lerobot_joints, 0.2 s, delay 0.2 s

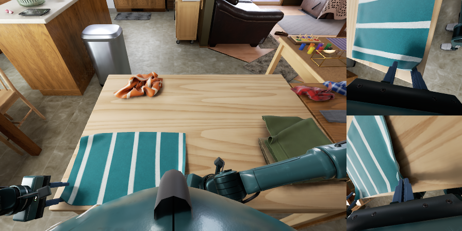R joints 61 38 -116 122 -158 48 124, 294 -44 836, 23 42 -88, -19 -86 -47, 3. L joints 53 90 -111 117 32 -13 -30, 290 370 835, 40 -26 -88, -91 0 -42, 36. Torso joints 493. Base. Head 0 48. Camera 108 0 1420, 67 0 -74, 0 -100 0
{"right_j1.pos": 61.0, "right_j2.pos": 38.4, "right_j3.pos": -115.5, "right_j4.pos": 121.7, "right_j5.pos": -157.5, "right_j6.pos": 47.5, "right_j7.pos": 123.9, "right_grip.pos": 2, "left_j1.pos": 52.8, "left_j2.pos": 90.5, "left_j3.pos": -110.8, "left_j4.pos": 116.9, "left_j5.pos": 32.0, "left_j6.pos": -13.4, "left_j7.pos": -29.6, "left_grip.pos": 33, "t1.pos": 493.3, "forward.pos": 0.0, "left.pos": 0.0, "turn_left.pos": 0.0, "pan.pos": 0.0, "tilt.pos": 48.0}

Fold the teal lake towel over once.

{"right_j1.pos": 61.1, "right_j2.pos": 38.4, "right_j3.pos": -115.6, "right_j4.pos": 121.7, "right_j5.pos": -157.4, "right_j6.pos": 47.5, "right_j7.pos": 123.8, "right_grip.pos": 0, "left_j1.pos": 51.5, "left_j2.pos": 96.8, "left_j3.pos": -102.6, "left_j4.pos": 123.0, "left_j5.pos": 54.0, "left_j6.pos": -19.9, "left_j7.pos": -59.3, "left_grip.pos": 33, "t1.pos": 493.3, "forward.pos": 0.0, "left.pos": 0.0, "turn_left.pos": 0.0, "pan.pos": 0.1, "tilt.pos": 47.9}
